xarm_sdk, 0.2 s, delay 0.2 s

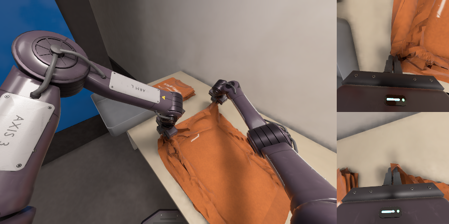R 778 -342 64, 47 -27 -84, -77 -60 -24, 3. L 503 14 69, 23 12 -97, -78 -57 -26, 3. Base. Head 0 45. Camera 129 -10 605, 71 0 -71, 0 -100 -1
right.set_servo_cartesian([777.8, -341.9, 64.4, -164.1, -29.0, -59.9])
right.set_gripper_position(20)
left.set_servo_cartesian([503.1, 13.7, 69.3, -165.0, -2.0, -54.5])
left.set_gripper_position(22)
base.move(0.0, 0.0, 0.0)
head.move(-0.1, 45.0)

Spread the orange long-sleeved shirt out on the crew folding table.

right.set_servo_cartesian([778.8, -341.4, 64.6, -164.1, -29.1, -60.0])
right.set_gripper_position(31)
left.set_servo_cartesian([503.6, 14.7, 68.7, -165.1, -1.9, -54.3])
left.set_gripper_position(8)
